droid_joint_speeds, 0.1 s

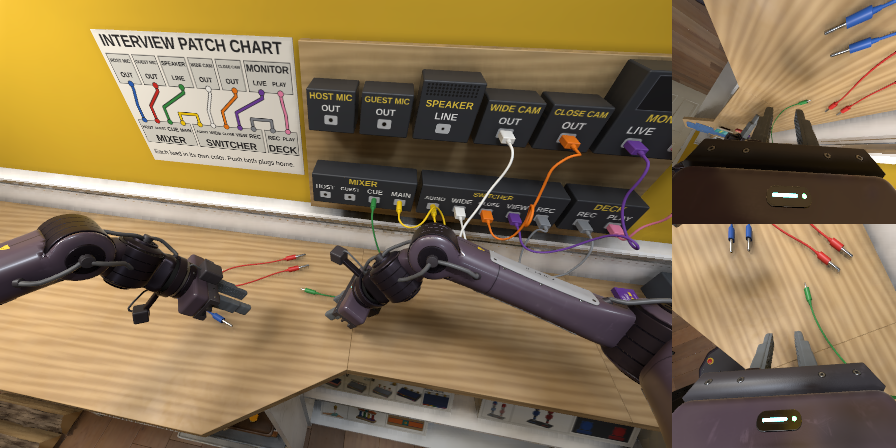R joints 53 41 -68 110 -62 -24 -101, 461 -16 89, 24 46 -85, 88 -48 -1, 30. L joints 86 72 -100 113 -47 16 -111, 454 174 139, 12 -60 -79, 92 37 -14, 31. Torso joints 741. Base. Head -2 44. Camera 137 -3 655, 72 -3 -70, -4 -100 0

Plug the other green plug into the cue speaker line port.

[0.12, -0.45, -0.12, -0.79, 0.15, 0.16, -0.52, 0.70, 0.00, 0.01, 0.00, 0.01, 0.00, -0.01, 0.00, 0.72, 0.000, 0.000, 0.000, 0.00, 0.00, 0.00]
